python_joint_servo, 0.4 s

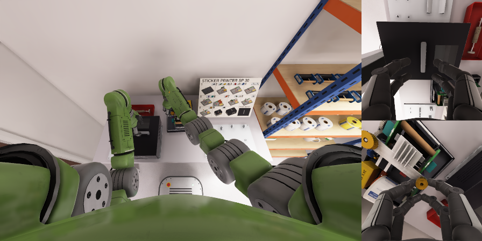R joints -28 40 11 44 141 116 34, 582 73 113, 0 0 -100, -71 70 0, 19, tips 18 -17 146, 18 18 147, -18 5 146, -18 -7 146. L joints 10 -38 82 71 116 152 -73, 408 253 197, 0 0 -100, 100 0 0, 46, tips 18 31 147, 18 -31 147, -18 -31 146, -18 31 147. Torso joints 847. Base. Head 0 60. Camera 100 2 827, 50 0 -87, 0 -100 0
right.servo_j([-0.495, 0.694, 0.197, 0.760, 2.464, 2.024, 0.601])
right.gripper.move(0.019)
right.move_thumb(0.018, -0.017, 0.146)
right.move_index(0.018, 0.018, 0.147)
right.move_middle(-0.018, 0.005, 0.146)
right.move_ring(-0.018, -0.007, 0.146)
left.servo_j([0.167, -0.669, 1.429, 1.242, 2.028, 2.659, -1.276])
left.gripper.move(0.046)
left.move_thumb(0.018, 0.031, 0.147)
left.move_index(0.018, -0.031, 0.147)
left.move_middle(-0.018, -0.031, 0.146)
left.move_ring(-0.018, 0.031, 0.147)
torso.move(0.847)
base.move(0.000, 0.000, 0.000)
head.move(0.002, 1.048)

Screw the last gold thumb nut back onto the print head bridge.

right.servo_j([-0.484, 0.722, 0.164, 0.763, 2.464, 2.022, 0.902])
right.gripper.move(0.005)
right.move_thumb(0.018, -0.011, 0.144)
right.move_index(0.018, 0.003, 0.141)
right.move_middle(-0.018, -0.005, 0.140)
right.move_ring(-0.018, 0.004, 0.141)
left.servo_j([0.166, -0.667, 1.428, 1.240, 2.028, 2.659, -1.275])
left.move_thumb(0.018, 0.030, 0.147)
left.move_index(0.018, -0.031, 0.146)
left.move_middle(-0.018, -0.032, 0.146)
left.move_ring(-0.018, 0.032, 0.147)
